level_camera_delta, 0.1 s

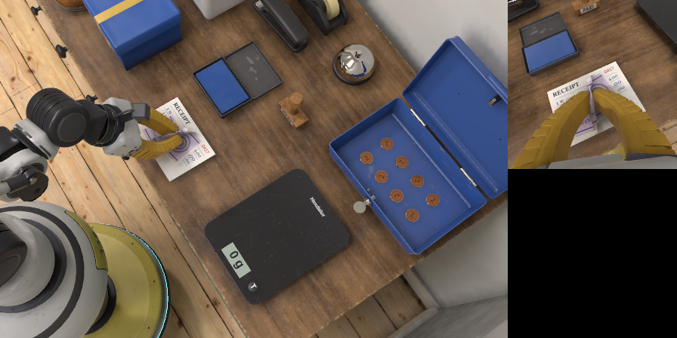R -128 1005 384, 57 80 19, 31 0 -95, 1. Camera 1022, 2 95 30, 100 -2 0

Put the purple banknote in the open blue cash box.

R502490499500500500499
